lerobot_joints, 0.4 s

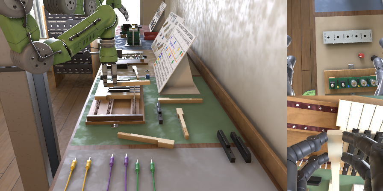R joints -41 -53 53 112 121 146 69, 229 -67 105, -1 0 -100, -5 100 0, 15, tips 19 -16 145, 18 16 146, -18 15 145, -18 -16 145. L joints 61 -29 96 51 137 106 -107, 282 656 262, 9 52 -85, 99 -17 0, 126, tips 18 74 147, 18 -74 147, -18 -74 147, -18 74 147. Torso joints 760. Base. Camera 243 -1036 486, 12 90 -42, 99 -13 0
{"right_j1.pos": -41.1, "right_j2.pos": -52.9, "right_j3.pos": 52.9, "right_j4.pos": 111.7, "right_j5.pos": 121.2, "right_j6.pos": 146.4, "right_j7.pos": 69.3, "right_grip.pos": 12, "right_thumb_x.pos": 18.6, "right_thumb_y.pos": -15.7, "right_thumb_z.pos": 145.4, "right_index_x.pos": 18.4, "right_index_y.pos": 15.5, "right_index_z.pos": 145.6, "right_middle_x.pos": -18.4, "right_middle_y.pos": 15.3, "right_middle_z.pos": 145.3, "right_ring_x.pos": -18.4, "right_ring_y.pos": -16.2, "right_ring_z.pos": 145.4, "left_j1.pos": 61.2, "left_j2.pos": -29.4, "left_j3.pos": 96.0, "left_j4.pos": 51.1, "left_j5.pos": 136.7, "left_j6.pos": 105.8, "left_j7.pos": -106.7, "left_grip.pos": 100, "left_thumb_x.pos": 18.4, "left_thumb_y.pos": 74.0, "left_thumb_z.pos": 146.6, "left_index_x.pos": 18.4, "left_index_y.pos": -74.1, "left_index_z.pos": 146.5, "left_middle_x.pos": -18.4, "left_middle_y.pos": -74.1, "left_middle_z.pos": 146.5, "left_ring_x.pos": -18.4, "left_ring_y.pos": 74.1, "left_ring_z.pos": 146.5, "t1.pos": 760.0, "forward.pos": 0.0, "left.pos": 0.0, "turn_left.pos": 0.0}

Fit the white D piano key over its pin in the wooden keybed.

{"right_j1.pos": -48.2, "right_j2.pos": -56.8, "right_j3.pos": 45.4, "right_j4.pos": 117.9, "right_j5.pos": 129.5, "right_j6.pos": 136.4, "right_j7.pos": 92.0, "right_grip.pos": 1, "right_thumb_x.pos": 18.5, "right_thumb_y.pos": 13.1, "right_thumb_z.pos": 128.8, "right_index_x.pos": 18.4, "right_index_y.pos": -25.9, "right_index_z.pos": 118.9, "right_middle_x.pos": -18.4, "right_middle_y.pos": -25.7, "right_middle_z.pos": 118.7, "right_ring_x.pos": -18.4, "right_ring_y.pos": 24.2, "right_ring_z.pos": 119.8, "left_j1.pos": 61.3, "left_j2.pos": -29.0, "left_j3.pos": 96.2, "left_j4.pos": 51.1, "left_j5.pos": 136.4, "left_j6.pos": 106.5, "left_j7.pos": -107.1, "left_grip.pos": 100, "left_thumb_x.pos": 18.4, "left_thumb_y.pos": 74.0, "left_thumb_z.pos": 146.6, "left_index_x.pos": 18.4, "left_index_y.pos": -74.1, "left_index_z.pos": 146.5, "left_middle_x.pos": -18.4, "left_middle_y.pos": -74.1, "left_middle_z.pos": 146.5, "left_ring_x.pos": -18.4, "left_ring_y.pos": 74.1, "left_ring_z.pos": 146.5, "t1.pos": 756.5, "forward.pos": -0.1, "left.pos": 0.0, "turn_left.pos": 0.0}
